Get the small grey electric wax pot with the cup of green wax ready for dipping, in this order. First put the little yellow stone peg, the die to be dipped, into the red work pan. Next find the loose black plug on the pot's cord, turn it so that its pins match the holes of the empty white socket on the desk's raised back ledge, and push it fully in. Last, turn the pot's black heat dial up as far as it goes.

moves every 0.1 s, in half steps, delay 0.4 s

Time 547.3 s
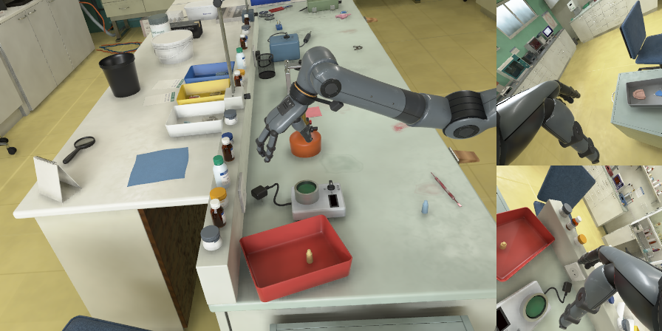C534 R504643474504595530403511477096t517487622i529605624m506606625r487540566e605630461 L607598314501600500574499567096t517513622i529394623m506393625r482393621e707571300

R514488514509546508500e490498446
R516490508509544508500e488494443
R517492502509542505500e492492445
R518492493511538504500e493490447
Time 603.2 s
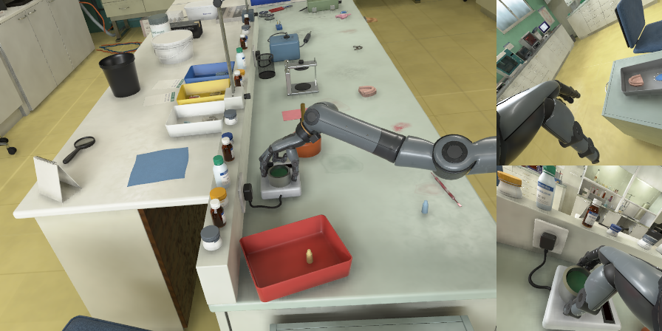C534 R497686502480596481406487532073t517502624i528591625m506593625r487540567e598653451 L607637313501600500575499567096t517513622i529394623m506393625r482393621e707610300

R502500499500504500500t500499500i500501500m500495500
R506500498500510500500t500504500i500499500m500498499
R512500496502514499500t501517499i499492500m500492499r500500498
R515500493502520499500t502530496i499485499m500486497r500500497
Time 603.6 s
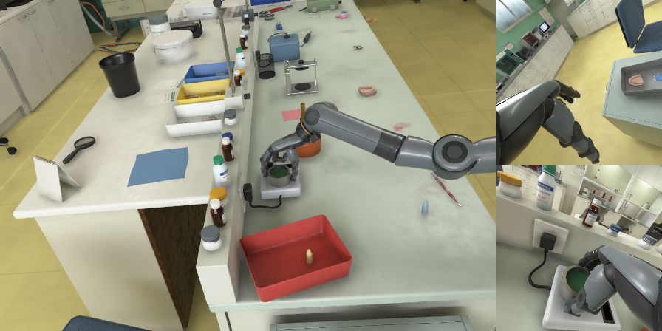C534 R497686502480596481406487532064t517506624i527587625m506586625r487540567e598652451 L607637313501600500575499567096t517513622i529394623m506393625r482393621e707610300

R517500492500524500500t502532495i499483499m500483497
R518500491500528500500t502532494i499481498m500481496r500500497
R518500491500528497500i498480498r500500497
R517500489500528497500t503532494
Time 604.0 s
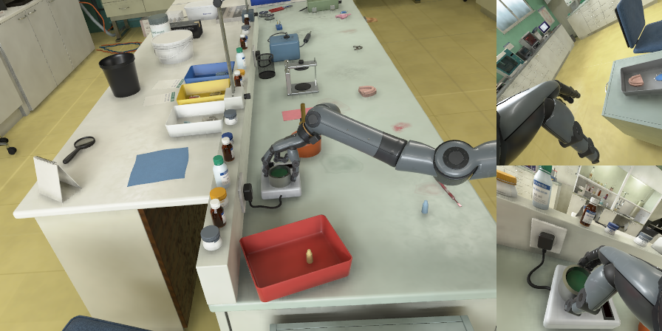C534 R498686502479596483409486538061t517509624i527587625m506585625r487540566e598655447 L607637314501600500574499567096t517513622i529394623m506393625r482393621e707610300

R517502489500530500500i499481498r500500497
R516502488500530500500
R513502487502528499500
R513502487502528499500r500501498
